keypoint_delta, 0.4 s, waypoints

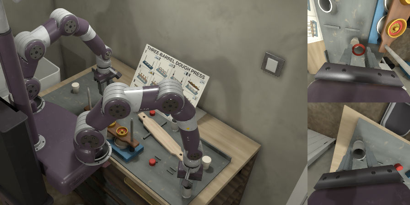R 184 1156 833, 0 100 0, -99 0 14, 40. L -198 1065 1325, 0 100 0, -72 0 -70, 39. Base. Camera 1226, 3 65 76, 100 -4 0

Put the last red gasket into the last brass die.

R500500500496500500505500499 L563498426506500500496500497
